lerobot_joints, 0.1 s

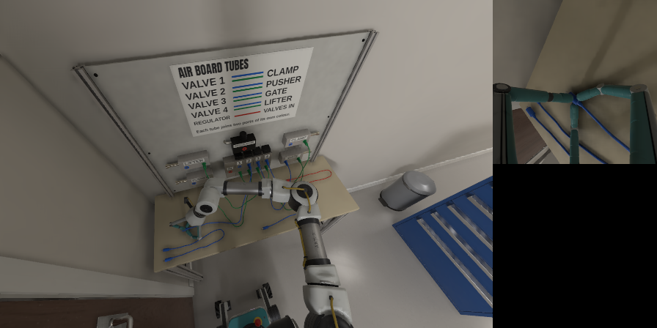R joints 102 21 -94 92 -77 56 -23, 544 189 -11, 1 54 -84, -2 -84 -54, 10, tips 0 -10 165, 11 5 167, -11 5 167. Torso joints 203. Base. Head -16 53. Camera 221 -26 863, 57 -17 -80, -28 -96 0
{"j1.pos": 102.3, "j2.pos": 21.4, "j3.pos": -93.9, "j4.pos": 91.8, "j5.pos": -77.2, "j6.pos": 55.5, "j7.pos": -22.8, "grip.pos": 6, "thumb_x.pos": 0.0, "thumb_y.pos": -10.3, "thumb_z.pos": 164.8, "index_x.pos": 10.7, "index_y.pos": 4.7, "index_z.pos": 166.8, "middle_x.pos": -11.4, "middle_y.pos": 5.4, "middle_z.pos": 167.0, "t1.pos": 202.6, "forward.pos": 0.0, "left.pos": 0.0, "turn_left.pos": 0.0, "pan.pos": -16.5, "tilt.pos": 53.3}

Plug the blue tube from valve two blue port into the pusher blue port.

{"j1.pos": 102.2, "j2.pos": 21.4, "j3.pos": -94.0, "j4.pos": 91.8, "j5.pos": -77.3, "j6.pos": 55.5, "j7.pos": -22.8, "grip.pos": 0, "thumb_x.pos": 0.0, "thumb_y.pos": -6.3, "thumb_z.pos": 163.9, "index_x.pos": 0.7, "index_y.pos": 1.8, "index_z.pos": 160.9, "middle_x.pos": -2.0, "middle_y.pos": 1.5, "middle_z.pos": 161.5, "t1.pos": 202.5, "forward.pos": 0.0, "left.pos": -0.1, "turn_left.pos": 0.0, "pan.pos": -16.5, "tilt.pos": 53.4}
